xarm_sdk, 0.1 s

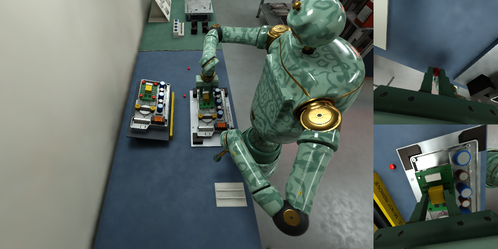R 409 -97 108, -1 1 -100, -100 0 1, 37. L 279 229 34, -30 -8 -95, 26 -96 0, 14. Base. Camera 504 557 819, 1 -55 -84, -100 0 -1
right.set_servo_cartesian([409.3, -97.4, 108.4, 179.4, 0.4, -90.1])
right.set_gripper_position(283)
left.set_servo_cartesian([278.8, 228.7, 34.1, 179.9, 17.9, 15.3])
left.set_gripper_position(106)
base.move(0.0, 0.0, 0.0)

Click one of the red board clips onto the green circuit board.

right.set_servo_cartesian([442.6, -121.6, 125.1, 179.4, 0.4, -90.1])
right.set_gripper_position(260)
left.set_servo_cartesian([279.2, 225.9, 75.8, 180.0, 18.0, 15.3])
left.set_gripper_position(47)
base.move(-0.1, 0.0, 0.0)
